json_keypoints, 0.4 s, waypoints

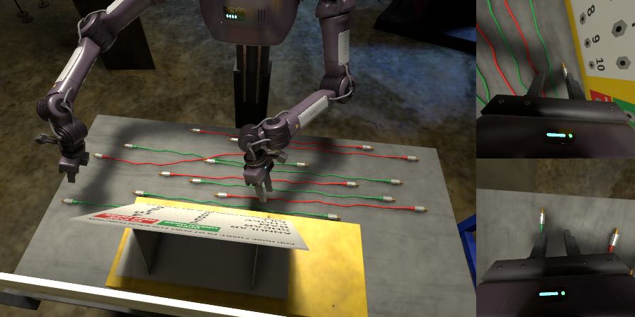R 532 -534 100, 22 -34 -92, -97 -21 -15, 31. L 507 115 95, 37 31 -88, 90 -34 26, 40. Base. Camera 937 102 956, -54 -9 -84, -15 99 -1
{"right": {"points": [506.1, -493.3, 210.0, 556.8, -528.4, 103.8, 507.3, -539.4, 96.2]}, "left": {"points": [462.9, 77.8, 200.0, 534.1, 104.6, 102.4, 479.6, 125.3, 87.0]}, "base": [0.0, 0.0, 0.000]}

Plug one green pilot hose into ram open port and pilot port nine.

{"right": {"points": [565.4, -483.2, 176.0, 611.9, -525.0, 70.4, 565.1, -545.7, 70.4]}, "left": {"points": [507.9, 7.6, 176.2, 563.9, 41.1, 71.1, 512.5, 72.8, 71.1]}, "base": [-0.1, 0.1, 0.000]}
